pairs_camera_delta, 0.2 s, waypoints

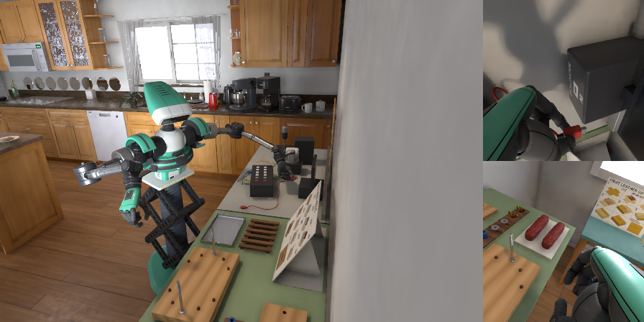R -358 231 1110, 36 89 29, -22 38 -90, 11, tips 17 28 106, 17 66 108, 6 44 74, -10 40 66, -22 40 59. L 304 101 1796, 28 38 -88, -8 -90 -42, 0, tips 15 -36 124, 16 -57 125, 7 -45 62, -10 -43 55, -22 -42 51. Base. Camera 899, -3 -92 -38

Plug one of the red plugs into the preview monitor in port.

R: position x=+0 y=+0 z=+0 grip=-1 thumb thumb_x=+0 thumb_y=+0 thumb_z=+0 index index_x=+0 index_y=+0 index_z=+0 middle middle_x=+0 middle_y=+0 middle_z=+0 ring ring_x=+0 ring_y=+0 ring_z=+0 little little_x=+0 little_y=+0 little_z=-1 | L: position x=+3 y=+28 z=+28 rotation rx=+0.0 ry=-0.2 rz=-0.1 thumb thumb_x=+3 thumb_y=-23 thumb_z=-9 index index_x=+5 index_y=+24 index_z=-12 middle middle_x=+0 middle_y=+0 middle_z=+0 ring ring_x=+0 ring_y=+1 ring_z=+0 little little_x=+1 little_y=+1 little_z=+0 | base forward=+0 left=+0 turn_left=+0.0
